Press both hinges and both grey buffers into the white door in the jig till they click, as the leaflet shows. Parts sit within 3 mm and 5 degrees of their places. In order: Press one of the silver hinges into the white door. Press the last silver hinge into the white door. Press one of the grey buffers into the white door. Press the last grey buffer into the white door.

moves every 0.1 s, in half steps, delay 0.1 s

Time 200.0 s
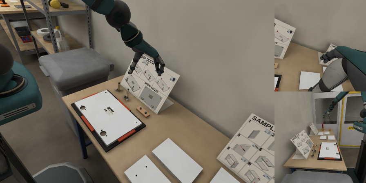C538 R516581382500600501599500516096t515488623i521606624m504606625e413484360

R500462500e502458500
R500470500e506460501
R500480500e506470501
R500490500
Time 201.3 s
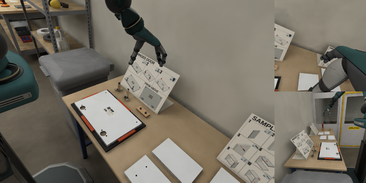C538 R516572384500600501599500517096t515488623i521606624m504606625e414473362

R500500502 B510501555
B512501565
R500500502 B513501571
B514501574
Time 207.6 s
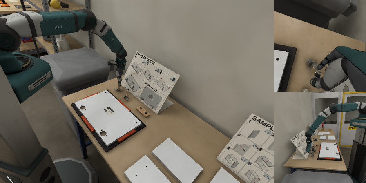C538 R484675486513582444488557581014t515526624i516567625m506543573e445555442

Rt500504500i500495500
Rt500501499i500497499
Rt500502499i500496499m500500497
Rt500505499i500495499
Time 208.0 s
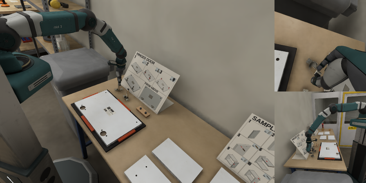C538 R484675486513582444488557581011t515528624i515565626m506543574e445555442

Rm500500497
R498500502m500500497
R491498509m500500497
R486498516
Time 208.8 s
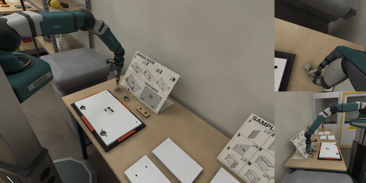C538 R479674491513582444488557581005t515532624i516561625m506544568e442556443

R479504521
R481506520500502500500t500502500
R488504512
Rt500502500i500498500
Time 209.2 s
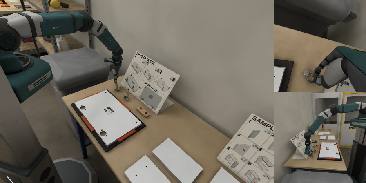C538 R475675495512582444488557581004t515533624i516560625m506544568e440558445

hold
Rt500502499i500497499
Rt500504499i500495499
Rt501509497i501491497m500500499
R500498500t502512496i502488496m500500497
R500484500
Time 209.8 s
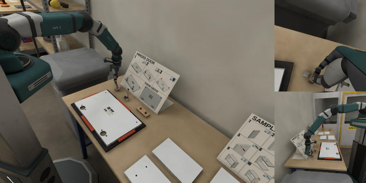C538 R475675495512582444488557581003t515534624i516559625m506544568e439558445

R500466502t501511497m500500497
R500444500506512497500m500501498
R497434495513526494500m500501498
R495446491519540493500m500501498
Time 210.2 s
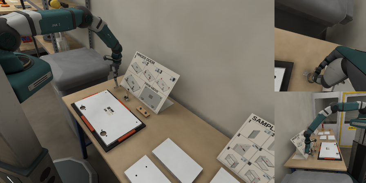C538 R475669496511583445491556583002t515534624i516558625m506544565e439550445

R493468489525552491500
R494482487531556492500
R494488487533556495500
R492490485535556497500
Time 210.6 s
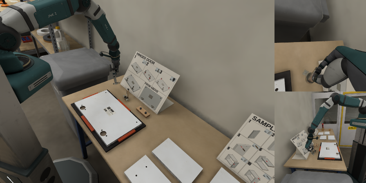C538 R473661494500592460524539589002t515535624i516558625m506545563e439533442

R492492485536554499500
R492494485538552501500
R492496485540552504500
R490496484542550506500
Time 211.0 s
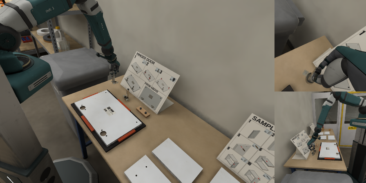C538 R471660492489599488559516579002t515535624i516558625m506545563e439526439

R490496484541544508500
R493498491525528506500
R499500496510510501500
hold
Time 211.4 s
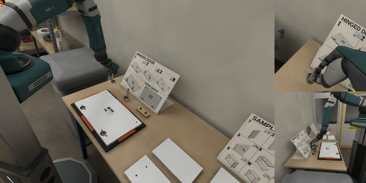C538 R469659490485597518580501560002t515535624i516558625m506545563e440525438

hold
R500500500 B499500500
B490500500
B475500500
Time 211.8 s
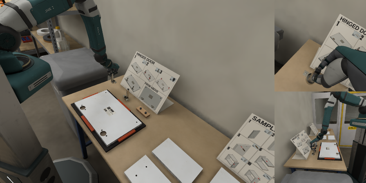C538 R469659490486597519580500559002t515535624i516558625m506545563e440525438

B461500500
B454500499
B457500499
B468500499
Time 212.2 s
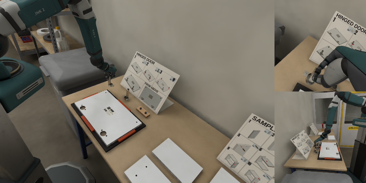C538 R465659476486597519580500560002t515535624i516558625m506545563e436525425

B485500499
hold
hold
hold
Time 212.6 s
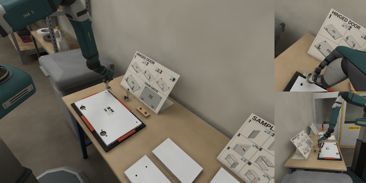C538 R464659468486597519581500559002t515535624i516558625m506545563e434525416

hold
hold
hold
Rt502511496
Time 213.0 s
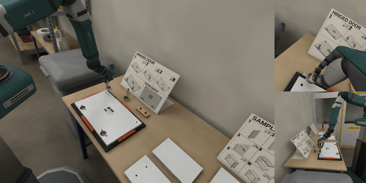C538 R464659468486597519580500559002t515535624i516558625m506545563e434525416

hold
hold
R472500466505500495500
R445502430511498491500
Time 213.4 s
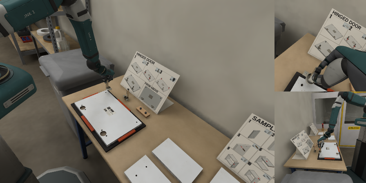C538 R463659469486597519580500559002t516535623i516558625m506545563e434525416

R432502412514498488500
R430504411514498488500
R429506413514498490500
R429506415514498490500
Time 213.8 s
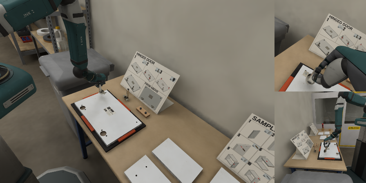C538 R451659453493596528579488560002t516535623i516558625m506545563e434525417

R429504415514498490500
R429504415514498490500
R434510422511498491500
R443516431509498493500
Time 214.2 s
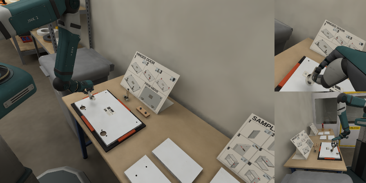C538 R437660435500593537577477560002t516535623i516558625m506545563e435535420

R457522448507498495500
R469524463
R484516482
R495506495
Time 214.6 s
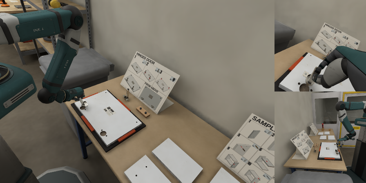C538 R428664423503591541575471559002t516535623i516558625m506545563e435551422

hold
hold
hold
R496504499502500500500
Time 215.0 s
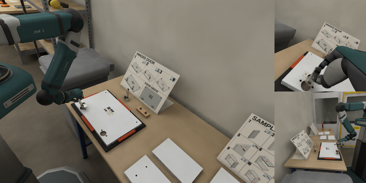C538 R428665423502591541575471559002t516535623i516558625m506545563e435552422

R494508497504500499500
R494510497504500499500
R494510499506500499500
R494510499
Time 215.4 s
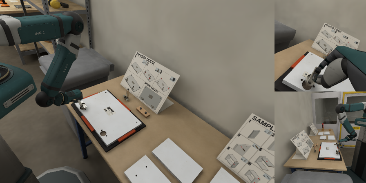C538 R427666422503590543575469559002t516535623i516558625m506545563e435556423

R496510499504500501500
R496510497
R498510498502500500500
R498508498
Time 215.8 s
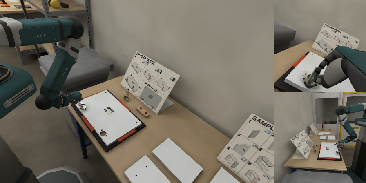C538 R426668422503589546575468558002t516535623i516558625m506545563e434560423

R497504495
R495502493
R495500493
R498500500495500503500
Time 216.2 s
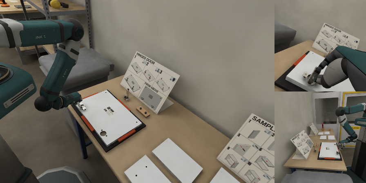C538 R425669421503589546575468558002t516535623i516558625m506545563e434562423

R503498506489500509500
R507496511484500512500
R509496511482500512500
R509498511482500512500
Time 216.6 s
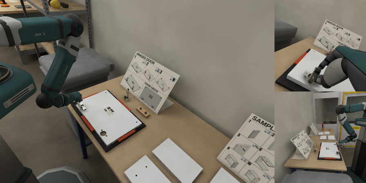C538 R425669422499592540576475559002t516535623i516558625m506545563e434556423

R509500511482500512500
R509500509484500510500
R509500507489500509500
R507502505491502505500
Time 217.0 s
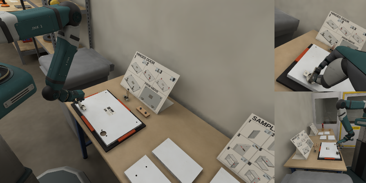C538 R427670424491595529578489562002t516535623i516558625m506545563e434545423

R507504505493500505500
R505506505
R502506502
R500508500
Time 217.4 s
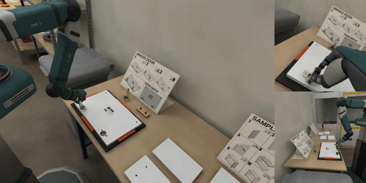C538 R428671425488596524578494562002t516535623i516558625m506545563e434542422

R500510500
R500510500
R500498500t501510498
hold
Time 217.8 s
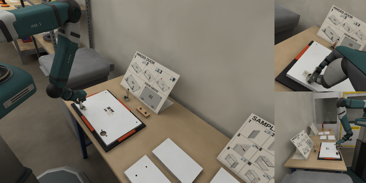C538 R428671425488596524579494562002t516536623i516559625m506545563e434543422

hold
R500500500500500500500
hold
hold
Rt501505498i501494498
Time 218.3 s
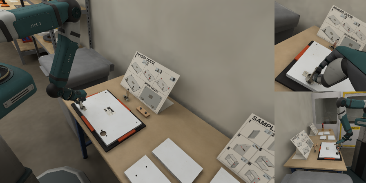C538 R428671425488596524579494562002t515535624i516559625m506545563e434542422

R500490500t500501500i500500501
R500442500t500498500i500502500
R505392505497494495500t500499500
R520392517482476485500t501498499i500502499
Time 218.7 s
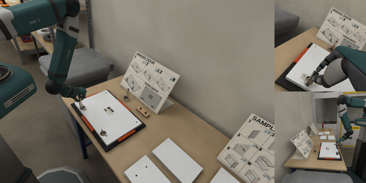C538 R428663425488596524578494562005t515533624i516561626m506545563e434537421

R537422527467456475500t500495500i499505500m500499504
R547460539458442470500t500483500i499516500
R552486544456434468500t500493500i500506500m500499508
R553498542456430468500t500488500i500511500m500500505
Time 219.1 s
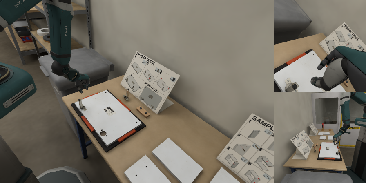C538 R437649431503600498552500585019t515524624i515571625m506544566e428510412

R553502540458428470500t500495500i500504500m500500506
R553504538457426472500t500492500i500507500
R554504536459424474500m500500503
R554506536461424476500i500503500
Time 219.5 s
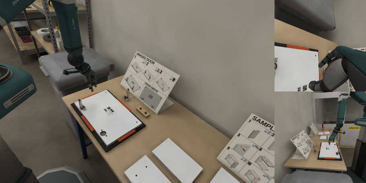C538 R449650438532592477504523597030t515516624i515578625m506544573e427507410

R554508534463422479500t500498500i500503500
R554510532464422481500i500502500
R556508532466420483500t500498500i500502500
R556508532468418485500
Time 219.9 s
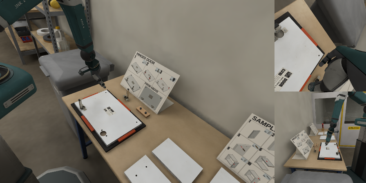C538 R462651445558579480458550576034t515513624i515581625m506544574e429510411

R558508530469418488500t500498500i500502500
R563508529469418490500i500501500
R565506529471416494500t500498500i500501500
R567504529472414496500i500501500
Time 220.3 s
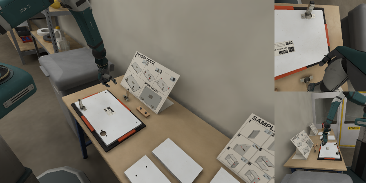C538 R475652453570572503430567527037t515511624i515582625m506544574e433517413

R569504530476414499500t500498500i500502500
R569508530478414501500
R569512530481420503500
R570526532489448505500
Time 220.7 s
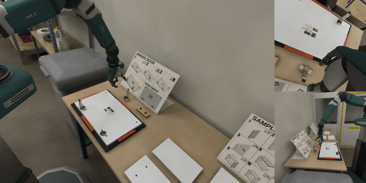C538 R489654461559575532432566469040t515510624i515584625m506544574e438526413

R566536533496478501500
R539528522
R513510508
hold
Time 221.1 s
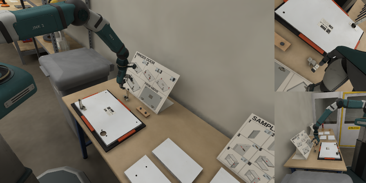C538 R499660467551577538437564456040t515509624i515584625m506544574e444541414

hold
R502536502500500500500t500506500i500495500
R504570503t500512500i500489500
R502578502t500506500i500495500
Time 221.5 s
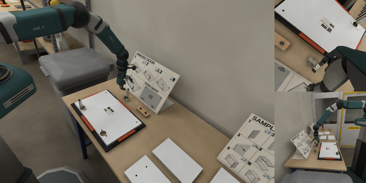C538 R499665467552577538437564456036t515512624i515581625m506544574e444544414

R500562500t502518497i502483497m500500498
R498536500t500502500i500496500m499500500
Rt500501501m500500501
Rt500508499i500491499m500500499
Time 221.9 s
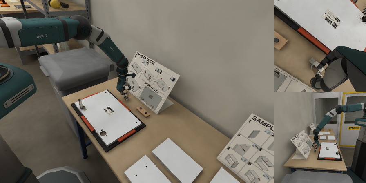C538 R500675467552577538437564456018t515524623i516570625m506544573e445556415

Rt500498500i499500500m500500501
Rt500503500i500497500
Rt500499501i500501501m500500501
Rt500503500i500497500m500500498
Rt500503500m500500497
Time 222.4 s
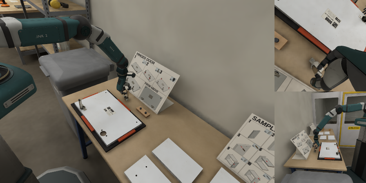C538 R499675467552577538437564456015t515525624i515568625m506543574e445556415

R498500500t500504499i500496499m500500497
R486498498m500500497
R474496498m500500497
R468494498t500502500
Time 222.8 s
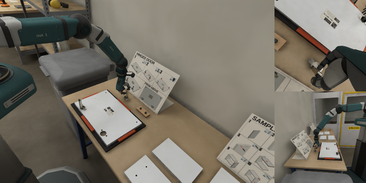C538 R498675467552577538437564456011t515528624i515565625m506544570e444555415

R468496498
R468500496
R468504498t500501500i500499500
R502500500
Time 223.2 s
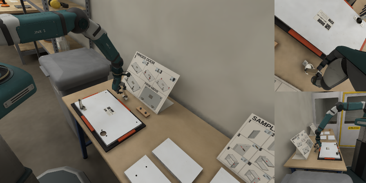C538 R491675466552577538437564456009t516529624i516563624m506544569e442550417

Rt500501500
Rt500501500i500499500
hold
Rt500501500i500499500
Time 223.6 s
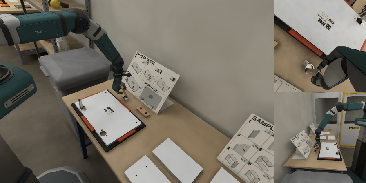C538 R492675466552577538437564456008t516530624i516563624m506543569e442550417

Rt500501500i500499500
R500500500t500503501i500498501m500500506
hold
Rt499503500i500497500
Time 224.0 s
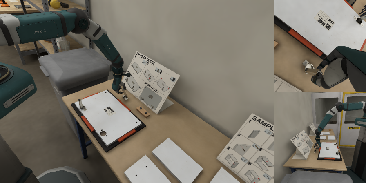C538 R492674466552577538437564456006t516532624i516562625m506543572e442550417

Rt500502499i500498499
R498500500t500504499i500497499m500500498
R492500499m500500497
R484500498i500496499m500500497
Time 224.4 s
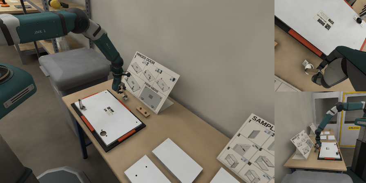C538 R492674466552577538437564456005t515533624i515561625m506543573e442550417

R480502497m500500497
R480504499m500500497
R482506499
R484506498500500500500
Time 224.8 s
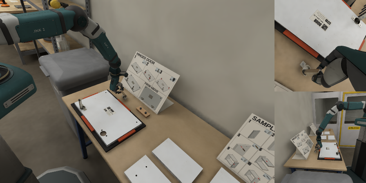C538 R487675466552577538437564456004t515534624i516560625m507544570e441548418

R490504499
hold
hold
hold
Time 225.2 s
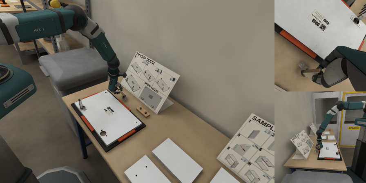C538 R486676466552577538437564456003t515534624i516560625m507544569e440548418

Rt501507498i501494498m500500499
R500496500t502511497i502489497m500500497
R498484500t501512496i502488496
R498468498m500500497
R497444492502508498500t501512496m500500497
R495430479506520497500i502488496
